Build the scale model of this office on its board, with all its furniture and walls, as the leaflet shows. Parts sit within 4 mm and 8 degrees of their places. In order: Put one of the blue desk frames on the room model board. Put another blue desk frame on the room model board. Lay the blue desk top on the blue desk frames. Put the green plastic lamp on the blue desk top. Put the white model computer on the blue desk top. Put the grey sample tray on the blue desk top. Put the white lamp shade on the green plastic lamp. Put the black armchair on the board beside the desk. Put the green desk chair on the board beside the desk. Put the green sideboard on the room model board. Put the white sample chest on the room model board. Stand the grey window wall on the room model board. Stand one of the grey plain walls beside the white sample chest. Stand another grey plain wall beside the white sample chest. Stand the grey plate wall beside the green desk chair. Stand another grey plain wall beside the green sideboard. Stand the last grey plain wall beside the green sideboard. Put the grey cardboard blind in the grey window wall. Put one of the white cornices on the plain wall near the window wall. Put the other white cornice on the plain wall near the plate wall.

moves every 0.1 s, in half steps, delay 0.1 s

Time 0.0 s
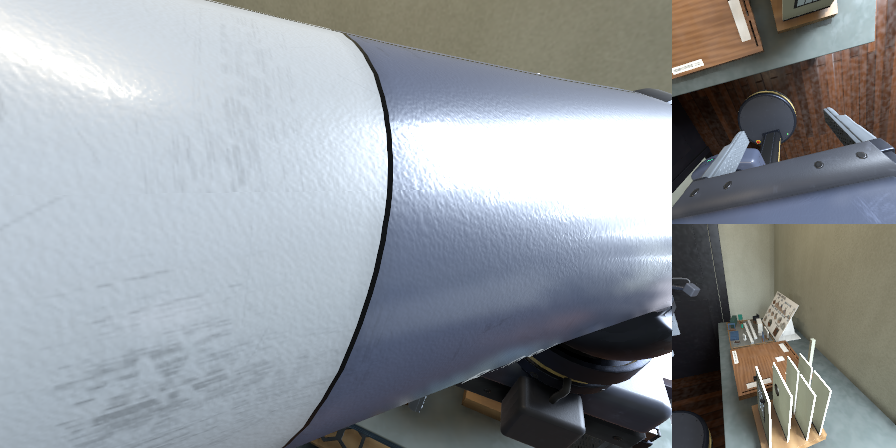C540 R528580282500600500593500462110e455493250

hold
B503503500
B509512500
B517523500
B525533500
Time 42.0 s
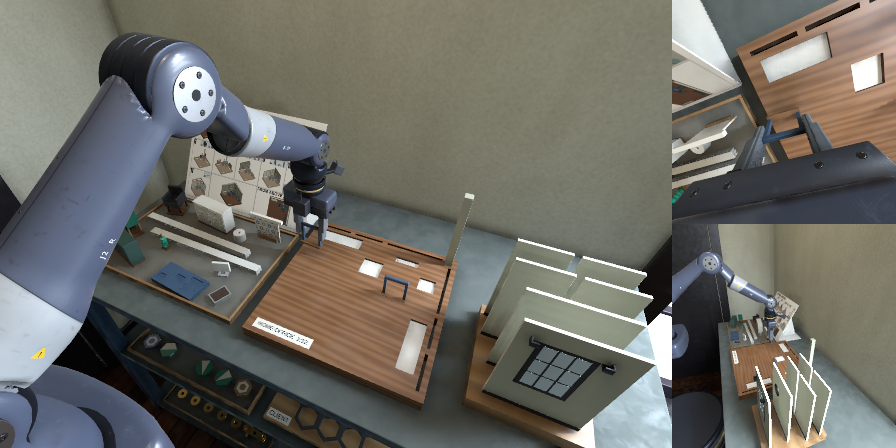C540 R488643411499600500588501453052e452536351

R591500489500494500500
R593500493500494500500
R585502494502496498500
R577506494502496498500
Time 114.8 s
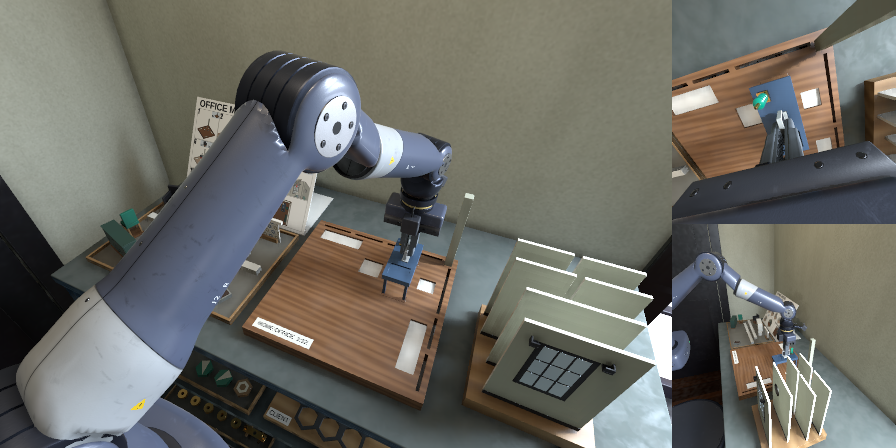C540 R536637390500600500592500460005e488535336

R498498498500500500513
hold
hold
hold
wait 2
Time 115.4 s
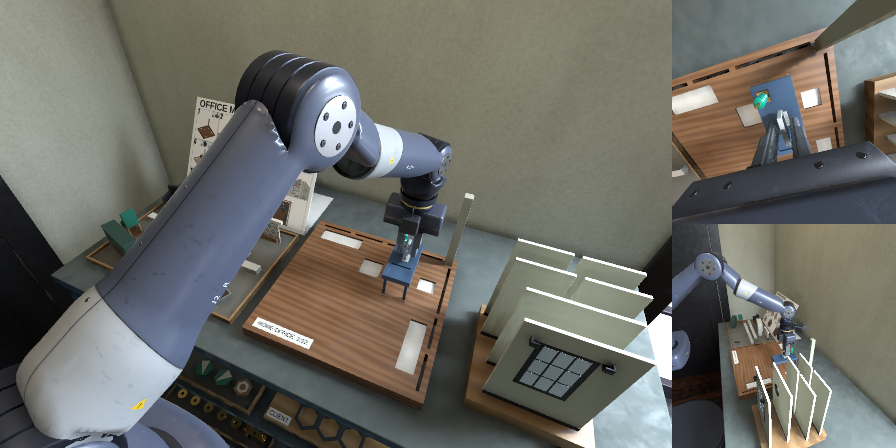C540 R536637390500600500592500460018e487535336

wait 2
R498482498
R496468498
R478462496500494500500
R454468495500488500500
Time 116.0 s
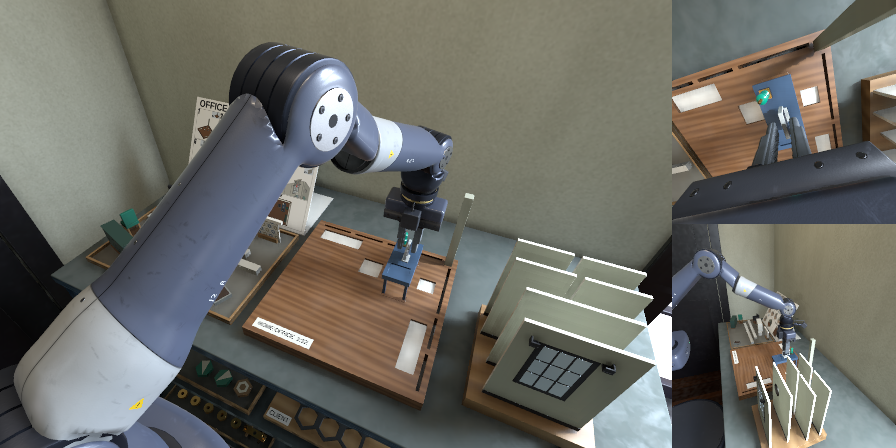C540 R534631390500600500592500462018e485531335

R431484489500482500500
R417504484500478500534
R411514487500474500500
R410518493500474500500
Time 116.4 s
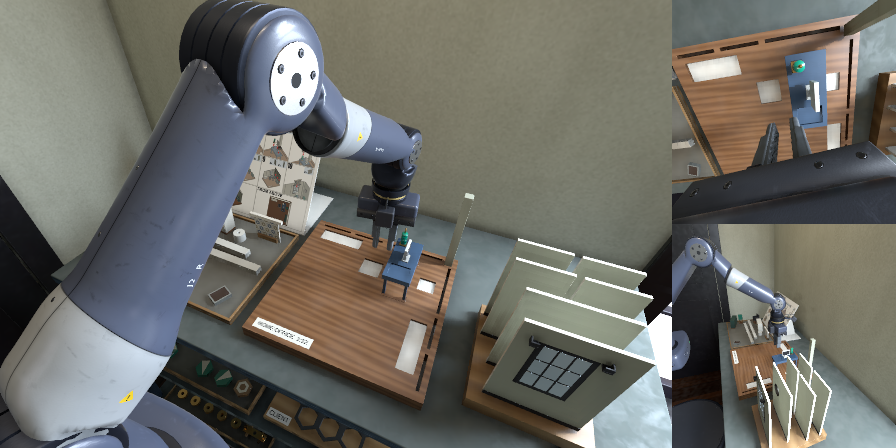C540 R517631388500600500597500477028e476522333

R410518493500476500500
R406516491500476500500
R404514491500476500500
R405514489500476502500
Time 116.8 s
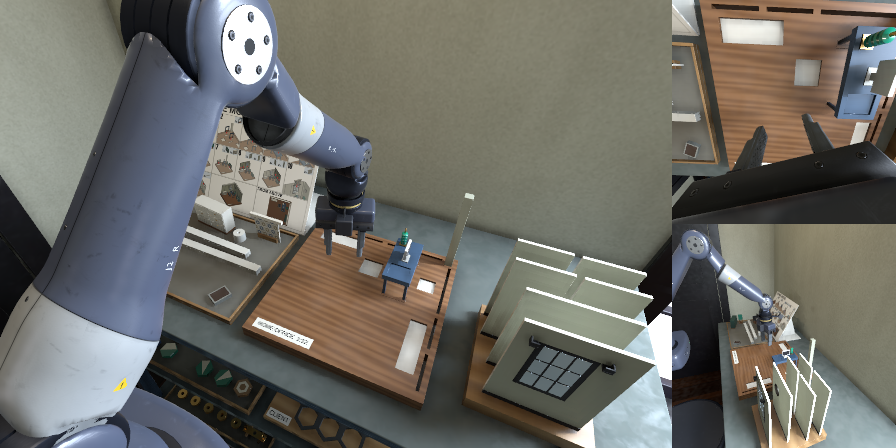C540 R494636387501600500600499498052e467517334

R407512489500476502500
R405512489500474500500
R409512489500474500500
R413514485500474502500
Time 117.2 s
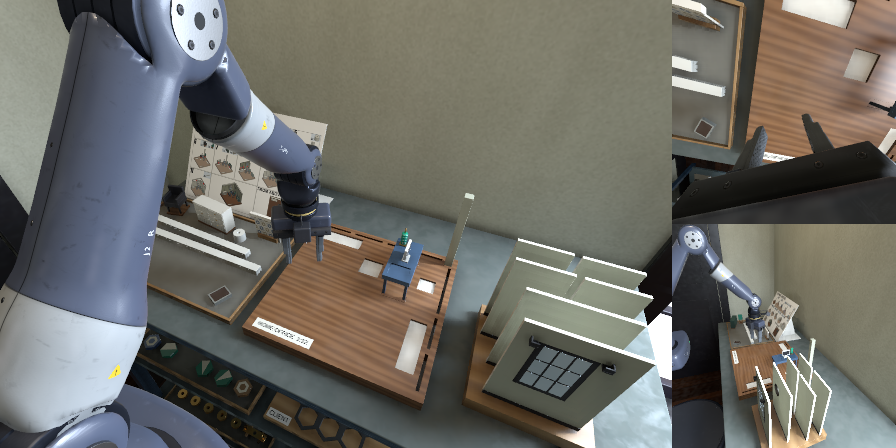C540 R476638385501600500599499515052e457514335

R413516483500472502500
R415520484500470500500
R419522486500470500500
R423522488500472502500
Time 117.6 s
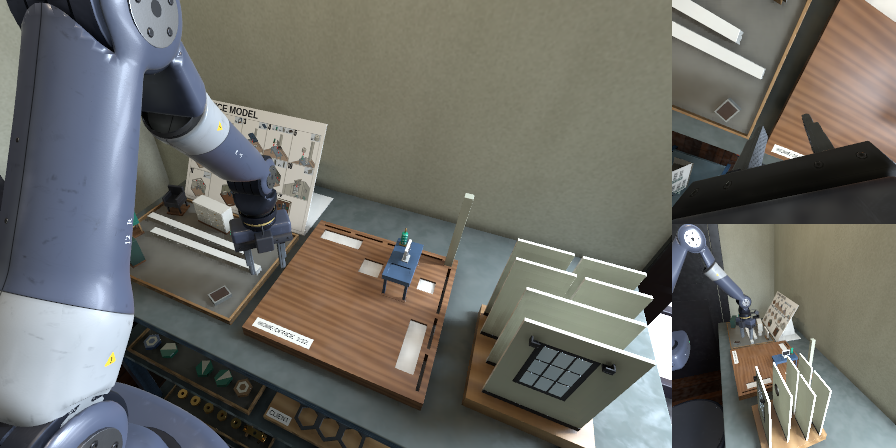C540 R455643382500600500592500539052e447513337

R427522490500472502500
R432522493500474500500
R440520494502476500500
R446518492500478502500
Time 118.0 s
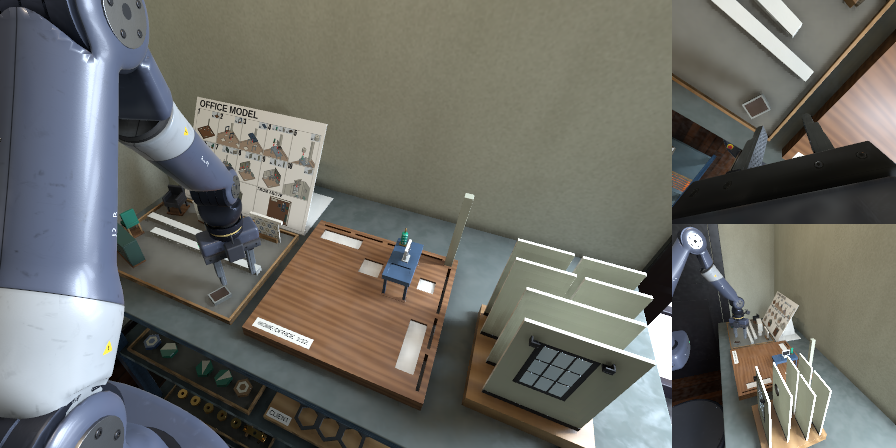C540 R442648381501600500583499555052e439515340

R454516495500482502500
R460518499500484500500
R472522500500490500500
R486528501
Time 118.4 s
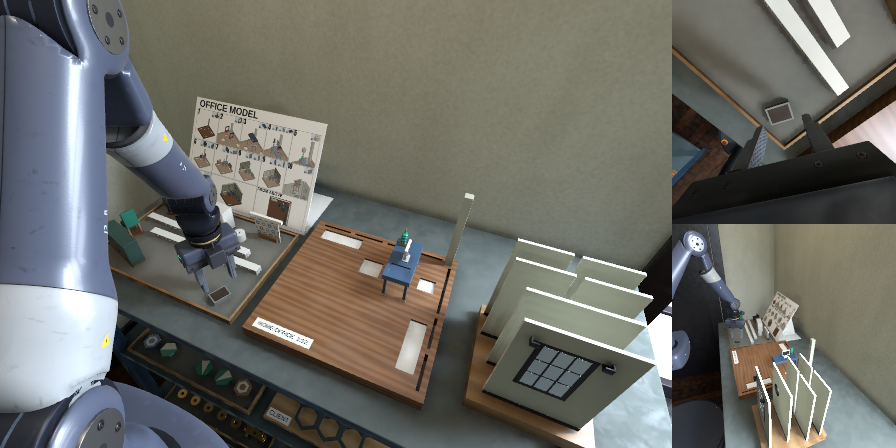C540 R433653381500600500576500565052e434518343

R496528498502498502500
R500524496
R502518498500500500500
R502512500
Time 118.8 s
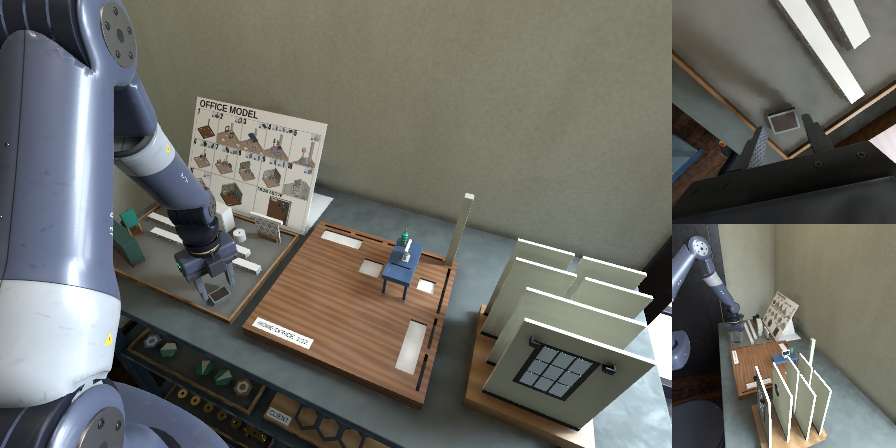C540 R433658381500600500576500565052e433522347

R500506498
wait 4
R502500498
hold
R502498498
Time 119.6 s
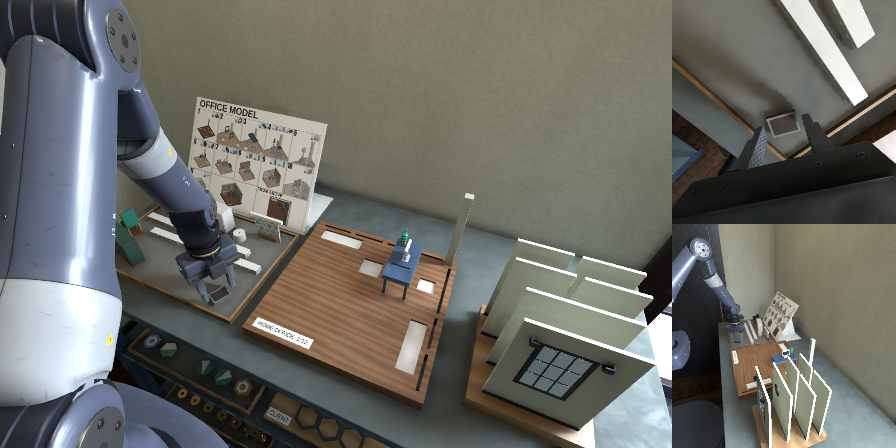C540 R433659381500600500576500565052e433523347

R502498498
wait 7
R500502498
R500506498
R500508498
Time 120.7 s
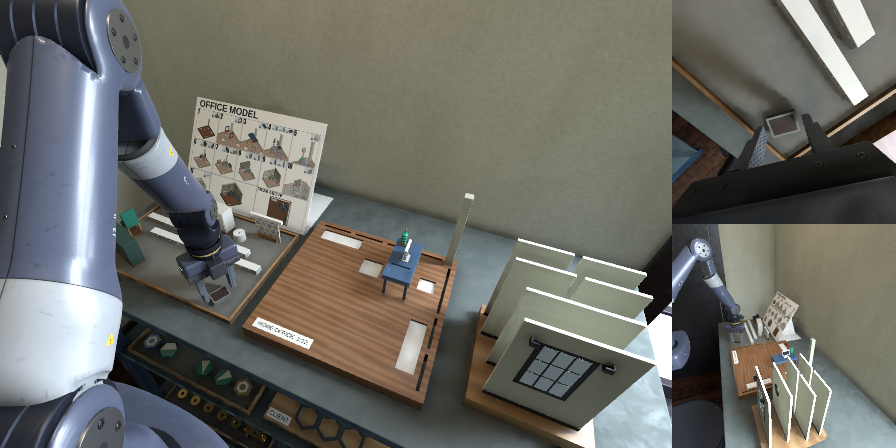C540 R433660381500600500576500565052e434523348

R500510496
R500510496
R500508498
hold
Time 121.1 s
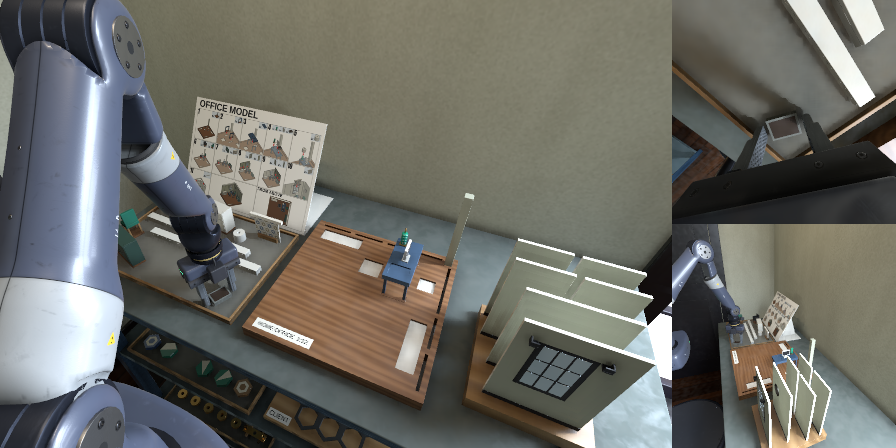C540 R433662381500600500576500565052e433525349

hold
hold
R500498498500498500496
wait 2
R502500498500500500496
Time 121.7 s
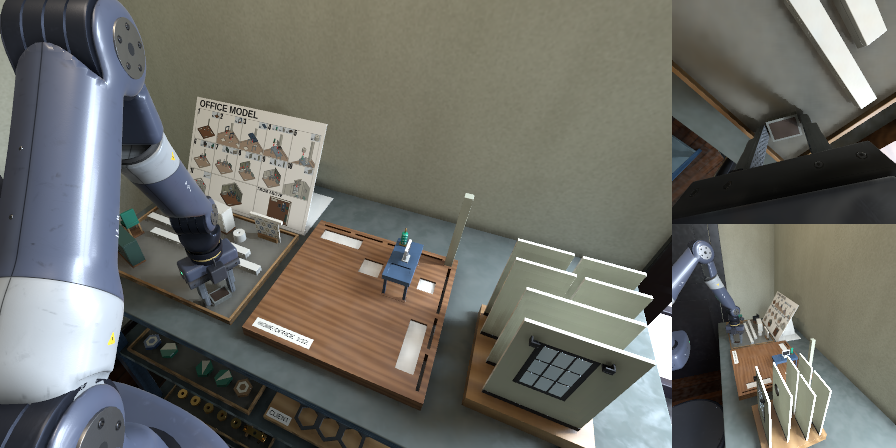C540 R433662381500600500575500566048e433525349

hold
R500498498502500500496
hold
R500498498500500500496
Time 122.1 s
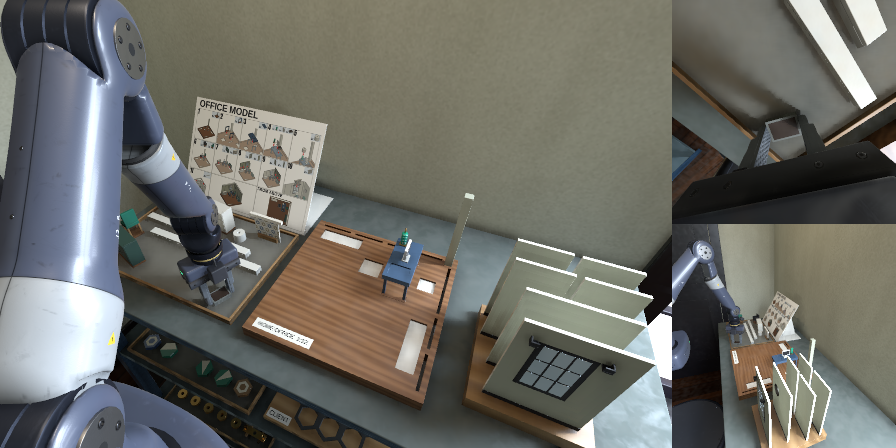C540 R433662381500600501575500566042e433525349

hold
R502500498500500500496
hold
hold
hold
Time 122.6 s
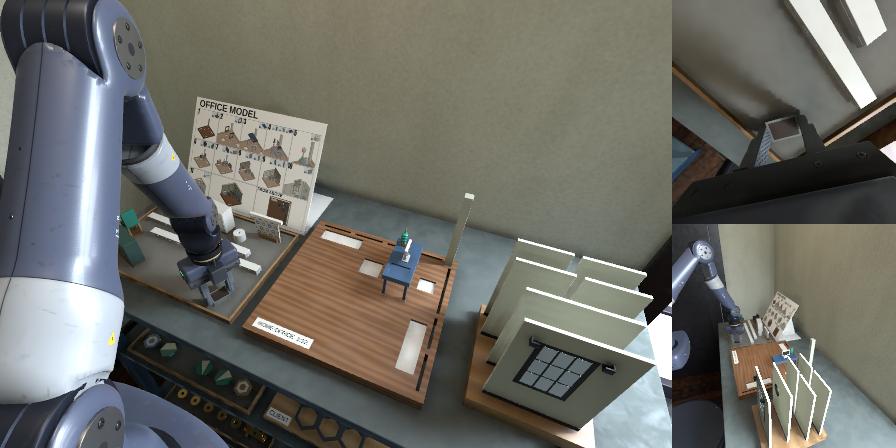C540 R433662381500600500575500566041e433525349

R502482498
R502464498
R506446498500504500500
R514436499500508500500
R540444499500518500500
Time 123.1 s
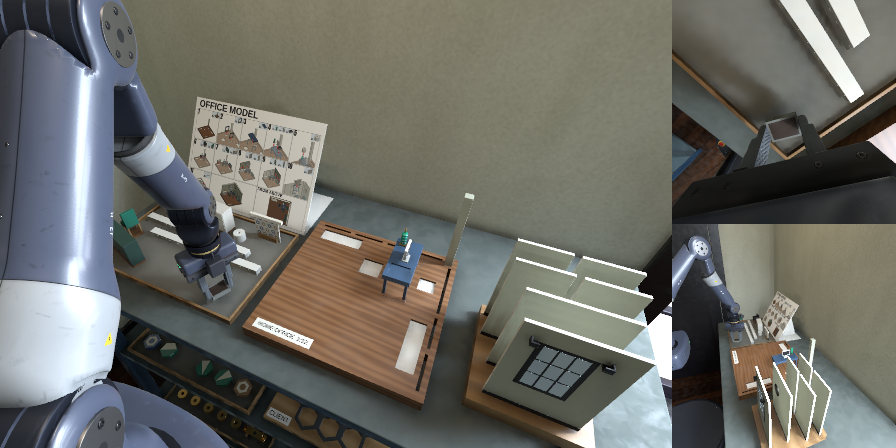C540 R434654381500600500577500564041e434517342

R566462499500528500500
R582472500500532500500
R584476498500532500500
R582476498500532500500
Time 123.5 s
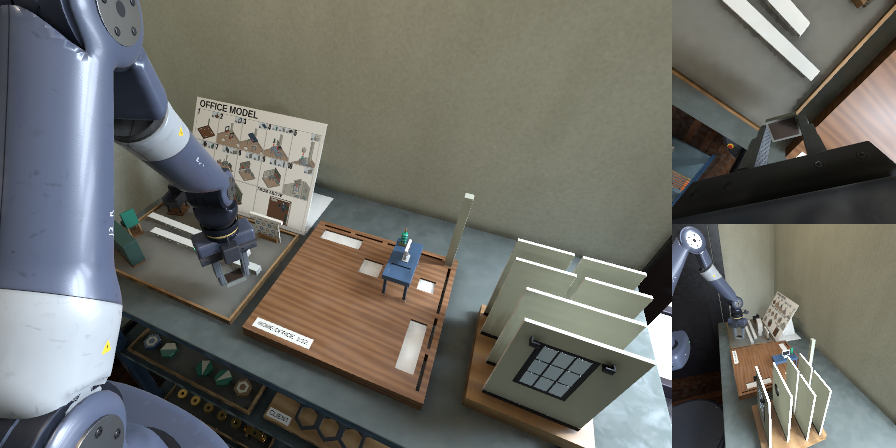C540 R448645381500600500588500547041e444513337

R580476498500532500500
R582476498500534500500
R583476496500532498500
R585476496500532498500
